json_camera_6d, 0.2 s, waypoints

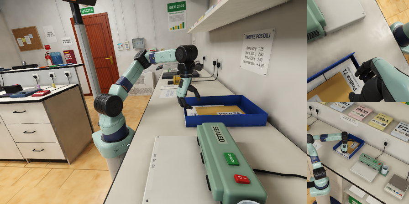R 200 4 702, 64 64 42, -72 70 3, 40, tips 15 19 124, 21 74 125, 4 74 125, -12 75 121, -27 77 109. Camera 372, -10 -93 -36
{"arm": {"position": [0.200, 0.004, 0.702], "rotation": [0.270, 0.323, -0.907, -0.717, 0.696, 0.035], "gripper": 0.040, "thumb": [0.015, 0.019, 0.124], "index": [0.021, 0.074, 0.125], "middle": [0.004, 0.074, 0.125], "ring": [-0.012, 0.075, 0.121], "little": [-0.027, 0.077, 0.109]}}

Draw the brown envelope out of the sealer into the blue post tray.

{"arm": {"position": [0.162, -0.047, 0.681], "rotation": [0.270, 0.330, -0.904, -0.664, 0.744, 0.073], "gripper": 0.039, "thumb": [0.015, 0.019, 0.124], "index": [0.021, 0.074, 0.125], "middle": [0.005, 0.075, 0.125], "ring": [-0.012, 0.075, 0.121], "little": [-0.027, 0.077, 0.109]}}
